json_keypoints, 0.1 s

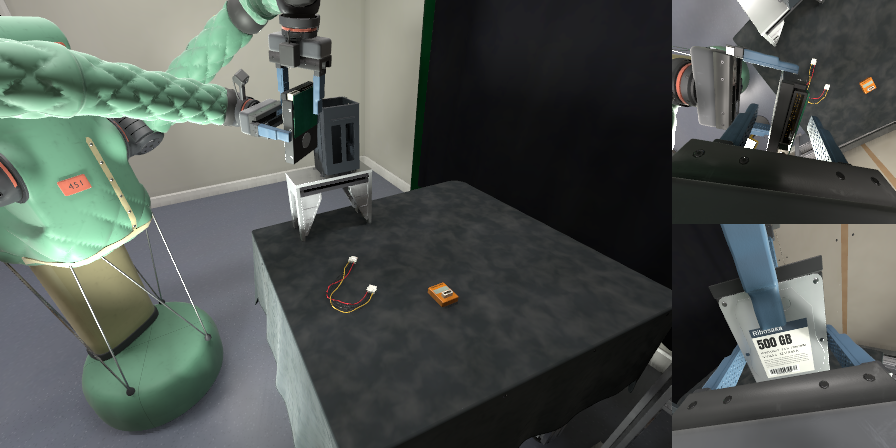R 785 112 1143, 99 -8 -15, -10 -99 -7, 101. L 797 106 1193, -14 9 -99, 99 -9 -15, 68. Camera 1125 -499 1325, -34 78 -53, 93 37 -5
{"right": {"points": [667.0, 122.3, 1160.3, 791.1, 172.3, 1147.2, 779.4, 51.9, 1138.2]}, "left": {"points": [813.1, 94.8, 1311.5, 840.1, 102.1, 1186.8, 753.2, 109.9, 1199.6]}}

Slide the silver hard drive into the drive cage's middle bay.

{"right": {"points": [666.7, 122.4, 1160.7, 790.4, 167.5, 1147.7, 779.7, 57.1, 1139.5]}, "left": {"points": [812.6, 95.5, 1311.9, 819.9, 104.6, 1190.1, 772.4, 108.8, 1197.1]}}
